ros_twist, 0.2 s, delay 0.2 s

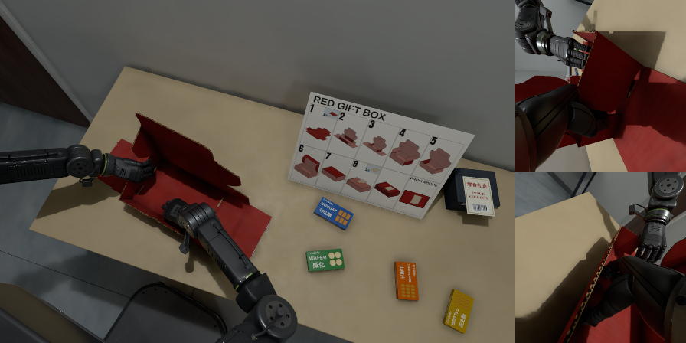R 416 45 16, 7 1 -100, 0 100 1, 72, tips 13 -2 105, 18 81 105, 3 85 106, -10 86 102, -24 86 87. L 495 213 40, 62 -1 -78, 4 100 1, 0, tips 12 -33 104, 18 -43 105, 4 -43 105, -10 -42 102, -24 -41 91. Base. Camera 287 -288 1027, 34 19 -92, 48 -88 0

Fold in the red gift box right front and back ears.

right_twist: {linear: {x: -0.008, y: -0.050, z: 0.172}, angular: {x: 0.07, y: 0.10, z: -0.40}}
right_gripper: {position: 0.060}
right_thumb: {thumb_x: 0.003, thumb_y: 0.010, thumb_z: 0.001}
right_index: {index_x: 0.000, index_y: -0.019, index_z: 0.000}
right_middle: {middle_x: 0.000, middle_y: -0.013, middle_z: -0.002}
right_ring: {ring_x: 0.000, ring_y: -0.011, ring_z: 0.000}
right_little: {little_x: 0.000, little_y: 0.000, little_z: 0.000}
left_twist: {linear: {x: 0.000, y: 0.000, z: 0.000}, angular: {x: 0.00, y: 0.00, z: 0.00}}
left_gripper: {position: 0.000}
left_thumb: {thumb_x: 0.000, thumb_y: 0.000, thumb_z: 0.000}
left_index: {index_x: 0.000, index_y: 0.000, index_z: 0.000}
left_middle: {middle_x: 0.000, middle_y: 0.000, middle_z: 0.000}
left_ring: {ring_x: 0.000, ring_y: 0.000, ring_z: 0.000}
left_little: {little_x: 0.000, little_y: 0.000, little_z: 0.000}
cmd_vel: {linear: {x: 0.000, y: 0.000}, angular: {z: 0.00}}
